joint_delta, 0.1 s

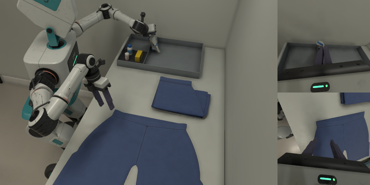R joints 124 66 -88 130 -72 103 7, 354 -272 142, 25 -6 -97, 82 -52 25, 59. L joints 105 48 -99 95 -133 106 125, 583 440 129, 38 72 -58, 92 -21 34, 4. Torso joints 193. Base. Camera 540 -1089 1009, -3 72 -69, 100 4 1

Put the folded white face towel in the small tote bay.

R501500500500501501500500 L505522495534506509514496 B500500500
